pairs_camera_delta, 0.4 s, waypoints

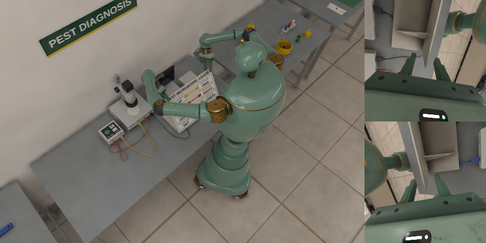R 183 -366 2087, 12 89 44, -57 -30 77, 46. L -106 -152 1957, 51 60 61, 57 30 -77, 46. Base. Camera 1854, 0 -52 -85

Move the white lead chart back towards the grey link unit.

R: position x=+25 y=-40 z=-43 rotation rx=-0.1 ry=+0.0 rz=-0.2 | L: position x=-12 y=-9 z=-62 rotation rx=-0.1 ry=-0.1 rz=+0.0 | base forward=+0 left=+0 turn_left=+0.0
